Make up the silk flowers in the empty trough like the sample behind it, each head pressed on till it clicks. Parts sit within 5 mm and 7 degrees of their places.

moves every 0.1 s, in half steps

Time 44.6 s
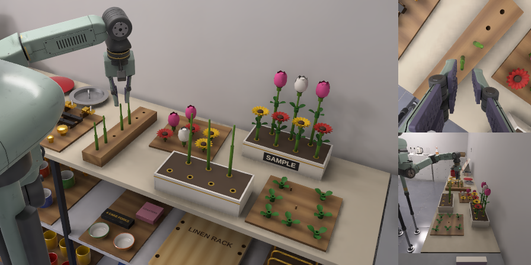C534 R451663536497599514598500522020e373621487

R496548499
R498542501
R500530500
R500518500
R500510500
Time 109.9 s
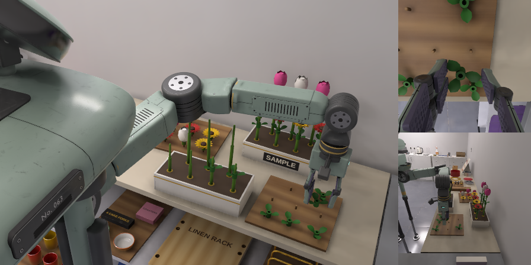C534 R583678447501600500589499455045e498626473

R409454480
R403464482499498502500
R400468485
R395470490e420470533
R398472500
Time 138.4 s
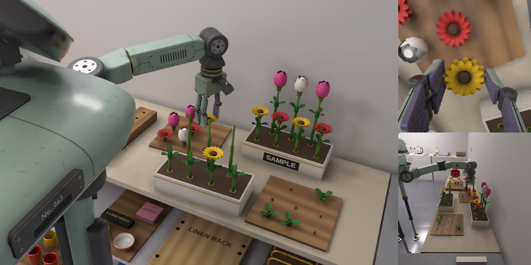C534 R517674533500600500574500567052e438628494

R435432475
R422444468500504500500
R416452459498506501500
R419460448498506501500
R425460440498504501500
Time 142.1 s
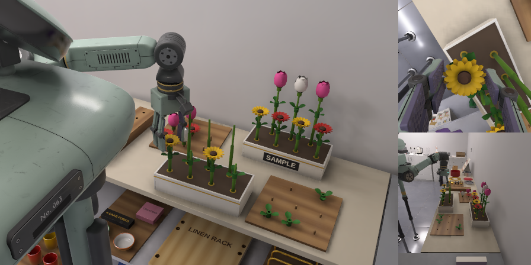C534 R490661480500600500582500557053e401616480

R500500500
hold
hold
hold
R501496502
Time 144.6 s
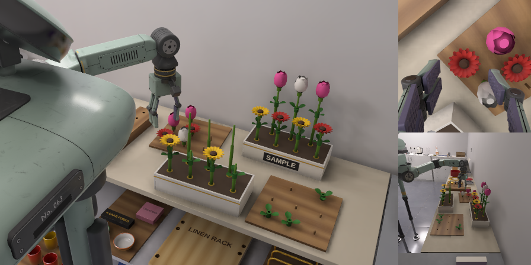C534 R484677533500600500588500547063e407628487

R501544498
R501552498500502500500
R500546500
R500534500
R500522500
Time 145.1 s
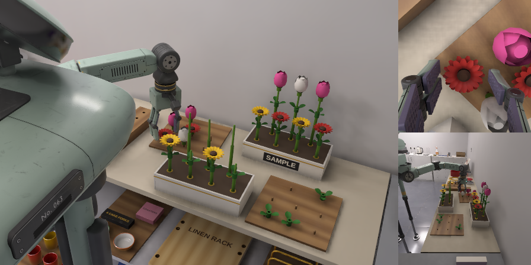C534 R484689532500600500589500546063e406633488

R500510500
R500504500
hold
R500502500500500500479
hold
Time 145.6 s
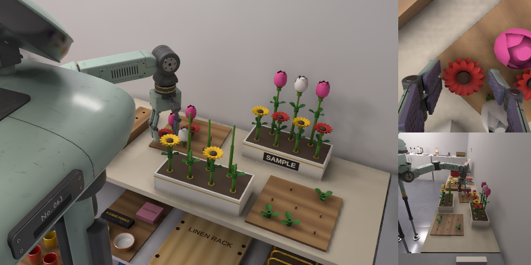C534 R484690532500600500589500546060e406634488

hold
hold
hold
hold
R500500500
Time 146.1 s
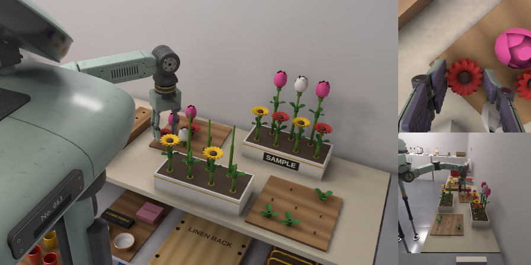C534 R484690532500600500589500546047e406634488

hold
R500500500
R500496500
R500490500
R500472500500498500500
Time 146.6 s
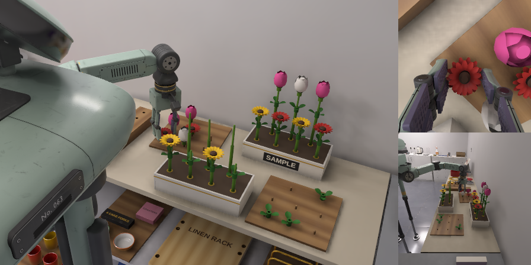C534 R484688532500600500589500546044e406633488

R499450496
R498424484500492500500
R498408469500488500500
R498406449500484500500
R499416430500482500500
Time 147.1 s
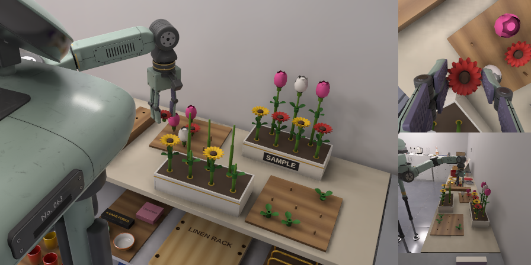C534 R484666523500600500583500555044e405623484

R500430419500482500500
R504436412498480501500
R512440409498480501500
R519438407498482501500
R527438411498482501500
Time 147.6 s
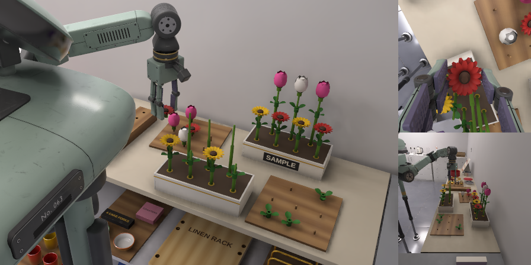C534 R487649500500600501572499569044e402610478

R536438415498480501500
R546442419498480501500e540470503
R550448421498482499500e549482511
R551472431498484499500e551496519
R550498440498484501500e550502521
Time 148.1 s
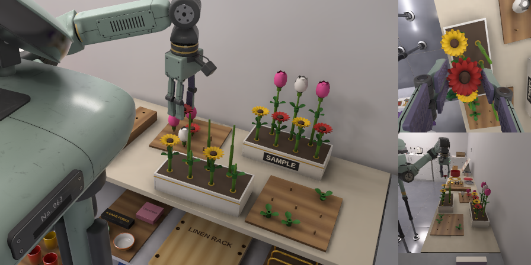C534 R500637479500600501560499580044e412602478

R538542458498486501500
R524574475500488500500
R511572487499494498500
R503552495
R500528500
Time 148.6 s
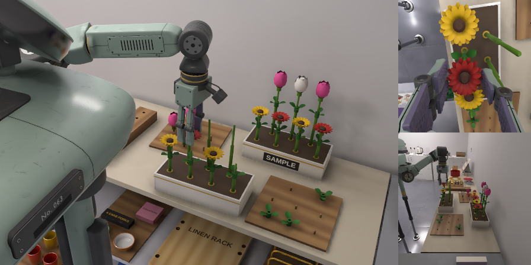C534 R504652474500600500554500584044e416606482

hold
hold
hold
R500510500498500501500
R500522500
R500524500
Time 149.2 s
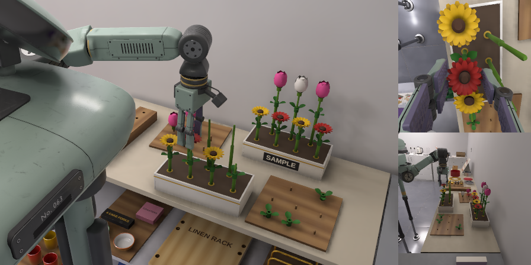C534 R504655474500600499554501584045e415608483

R499520498
R500516500
R500512500
R500510500
R500508500
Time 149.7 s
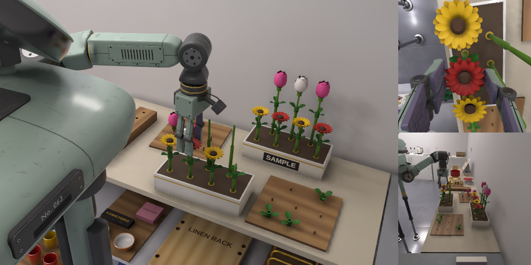C534 R504659474500600499554501584051e415609483

R500508500
R500510500
R500514500
R500516500
R500514500
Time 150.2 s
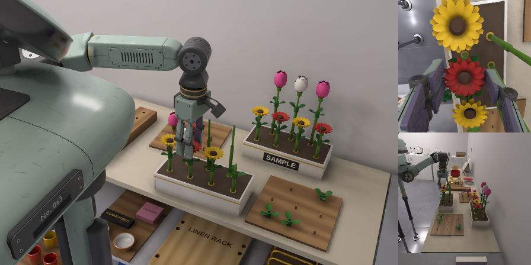C534 R504661474500600500554500584053e415610484

R500514500499500502500
hold
hold
R498508501
R498502501498500501510
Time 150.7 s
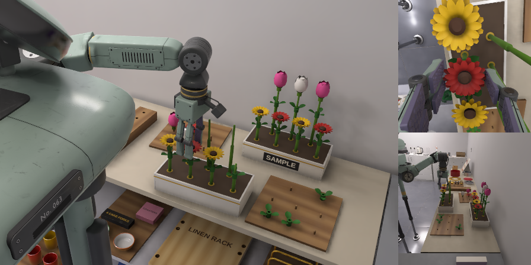C534 R504661474500600500554500584053e415610484

R500500500
hold
hold
hold
R500496500
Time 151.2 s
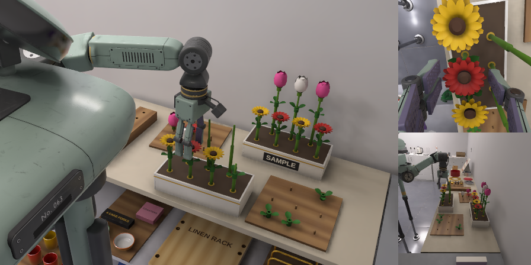C534 R504661474499600499554501584063e415610484

R500490500
R500476500
R499458502500502500500
R496430507500506500500
R494414514500512500500
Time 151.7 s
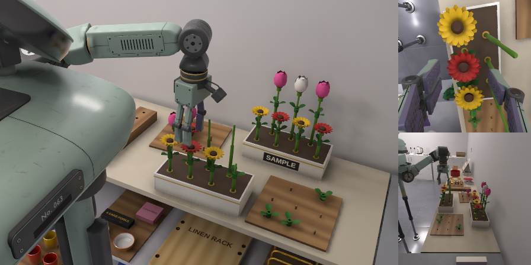C534 R504649475500600499556501583063e416607482

R490428530500516500500
R484452548500518500500
R478490571500520500500
R476524586502522501500
R480544591502522501500
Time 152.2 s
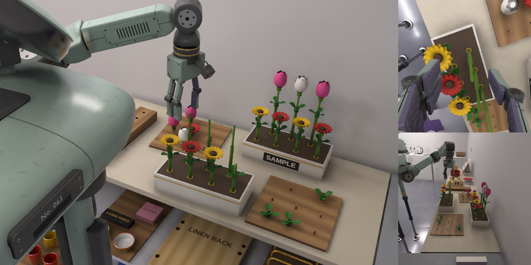C534 R499644492499600499571501570063e414610483

R484552592502524499500
R492554590502524499500e500536515
R500556589502524499500e504512505
R507556590502524499500e515510508
R513554590502524499500e528524517
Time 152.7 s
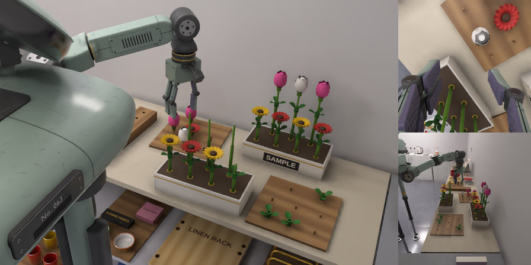C534 R498658517500600499585501553063e415618487

R522556592502524499500
R527558588502524499500
R529558581502522499500
R529556575504518499500
R524550556504510499500
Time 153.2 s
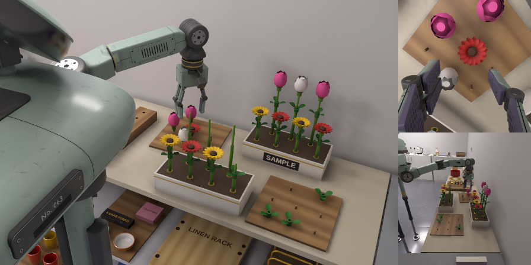C534 R504673538500600499594501535063e427627493

R516540533502504499500
R508522514
hold
hold
R500498500502500499500
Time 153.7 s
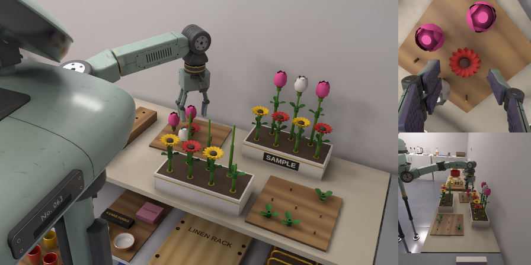C534 R506677541500600500594500535063e430630494

R500502500
R502522499
R502544501
R501550502
R500546500
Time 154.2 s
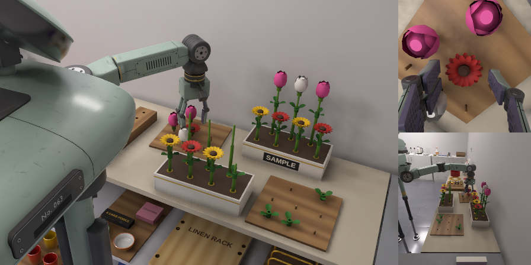C534 R506686541500600500594500534063e430633494

R500532500
R500520500
R500512500
hold
R500502500
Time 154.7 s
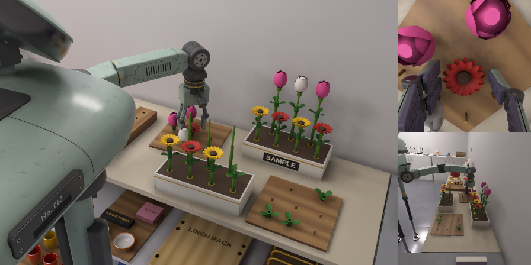C534 R506690541500600500594500535063e429636494

R500500500500500500479
hold
hold
hold
hold
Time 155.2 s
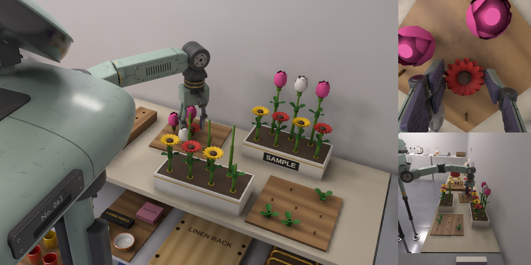C534 R506690541500600500594500535052e429636494

hold
hold
hold
hold
R500498500
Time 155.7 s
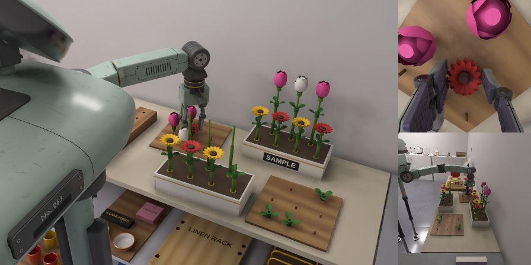C534 R506690541500600500594500535044e429636494

R500490500
R502472499
R501450498
R503422495500496500500
R506400492500492500500
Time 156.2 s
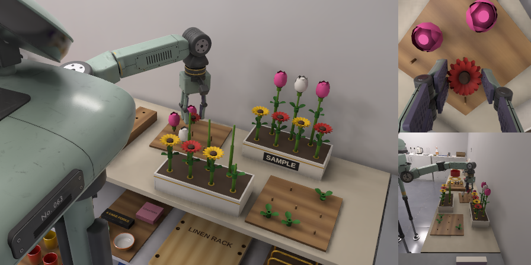C534 R506676541500600500593500536044e430631494

R513392480500492500500
R520396469500490500500
R531408454500490500500
R541420440500488500500
R548440426500488500500
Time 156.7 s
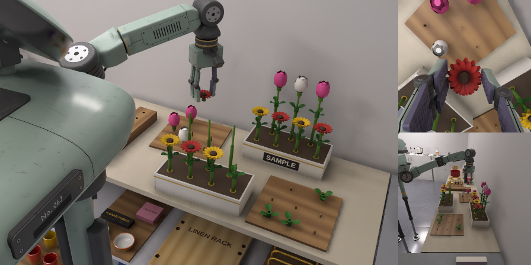C534 R515651529501600501589499546044e436617491

R550454413499490502500
R549464407498490501500
R546468404500488500500
R539470402500488500500
R536468398498490501500
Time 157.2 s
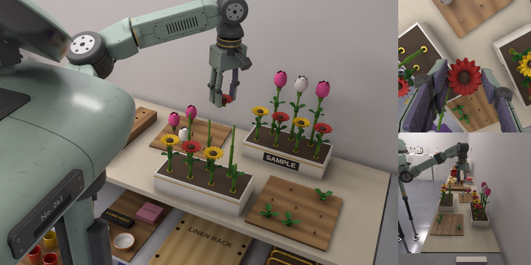C534 R527641503500600501584500555044e442609487

R529468398498490501500
R523468396499488498500
R516472394499488498500
R511476393498490501500
R507498400498490501500e518496497
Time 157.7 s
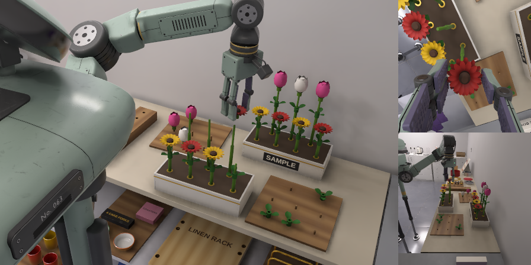C534 R532634474500600501578499563044e446600483

R505522407498490501500e517518510
R502556433498492501500e509530516
R501580458498494501500e501530516
R498578480498496499500
R500554494
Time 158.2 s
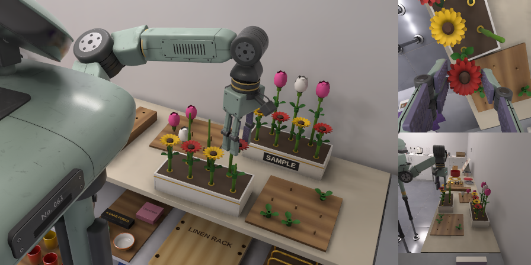C534 R532650461500600501574500568044e448606486

R500528500
R500510500
hold
hold
R499508502
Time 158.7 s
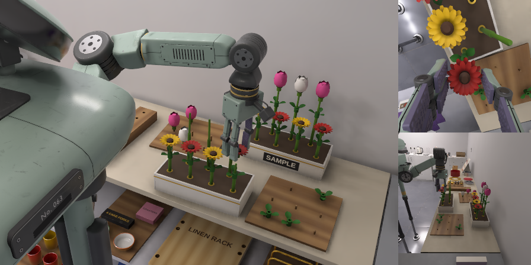C534 R532653461500600500574500568044e447608487

R498518501
R498524501502500499500
R500522500
R500516500
R500512500
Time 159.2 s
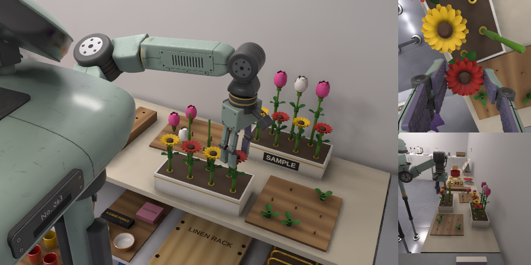C534 R532658461500600501574499567049e447610488

R500508500
R500508500
R500510500
R501512502
R501514502
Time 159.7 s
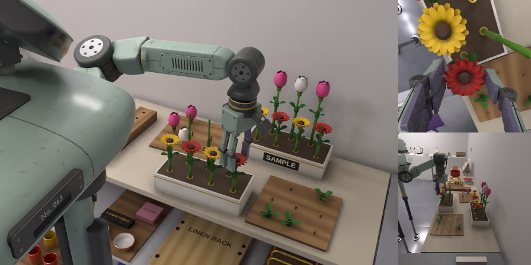C534 R532660461501600501574499567052e447611488

R500516500
hold
hold
hold
R501506502
R501502502500500500510
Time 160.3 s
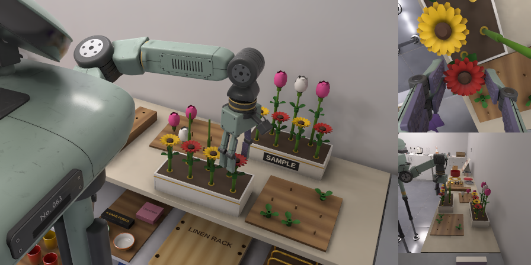C534 R532661461501600501574499567053e447612489

R501500502
hold
hold
hold
R500496500
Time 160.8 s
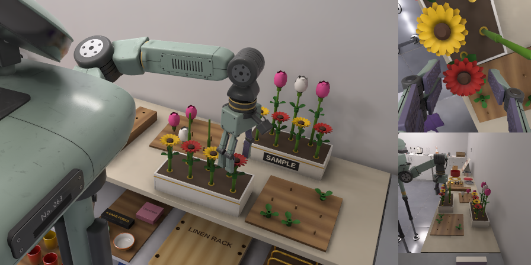C534 R532661461501600501574499568063e447612489

R500490500
R500476500
R504462499
R519456493500504500500
R538460487500508500500
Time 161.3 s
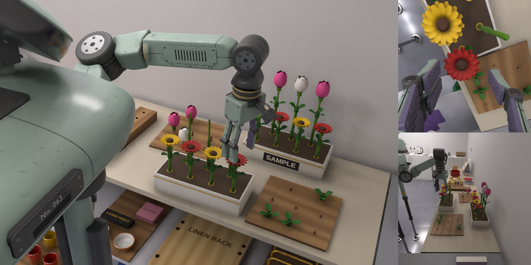C534 R535652460501600501575499566063e449608487

R564488484500512500500
R586514482500518500497
R597532483500520500500
R598540487500522500495
R600544494500522500500
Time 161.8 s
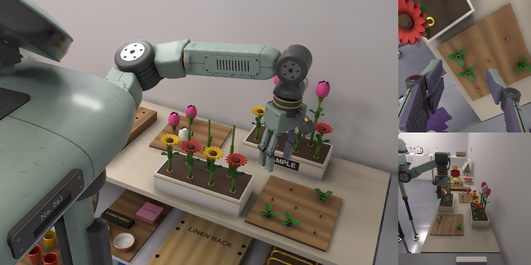C534 R559657456499600500585501552057e472611483

R597544506501522498497
R597544514501522498500
R596544523499520498500
R594546530499520498500
R591550536501522498500
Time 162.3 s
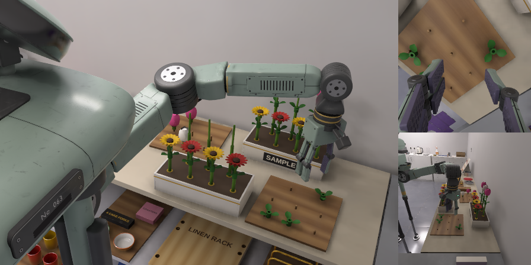C534 R585669462499600499594501534054e494621474

R579556538501520498500
R566562533501518498497
R542560523
R520546513501504498500
R508526508
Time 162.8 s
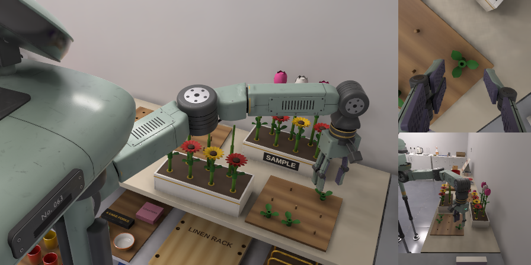C534 R597683468500600499597501524051e507630465

hold
R500502500
hold
hold
hold
R500520500
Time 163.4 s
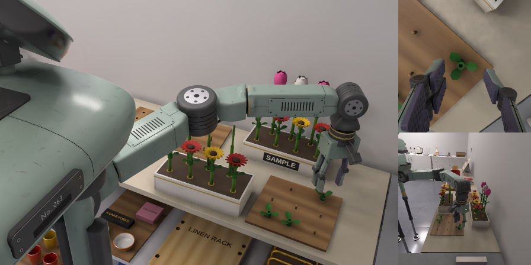C534 R597684468500600500597500524051e507631466

R500538500
R500538500
R498526501
R498516501
R501508502
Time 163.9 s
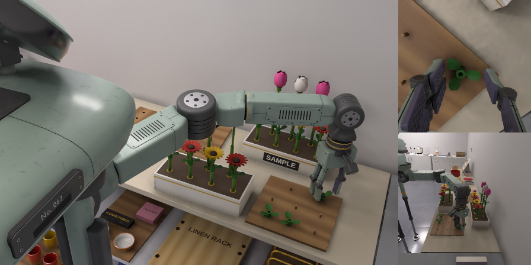C534 R597691468500600500597500524051e506634467

hold
hold
R499500498500502500489
hold
hold
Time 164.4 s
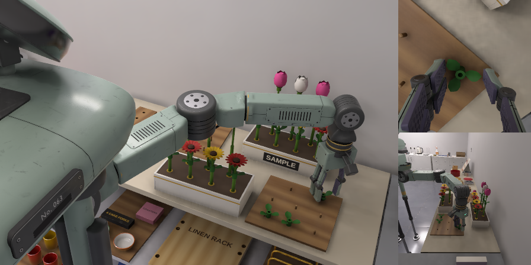C534 R597692468500600500597500523047e506635467

hold
hold
hold
R500500500500498500495
R500496500
